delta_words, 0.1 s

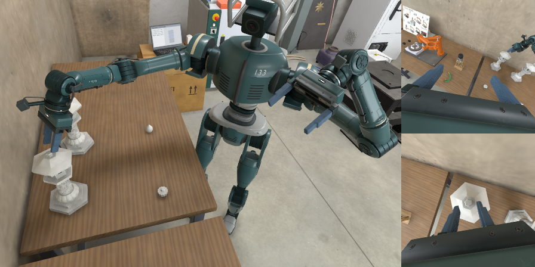R -413 625 563, -27 91 -31, -74 1 67, 39. L 260 384 497, -72 50 -49, -56 0 83, 110. Base. Camera 1770, 7 69 72, 100 -10 0

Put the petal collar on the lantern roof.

R right 25 up 2 away 27 tipaway 0 open 26 L right 0 B500500500
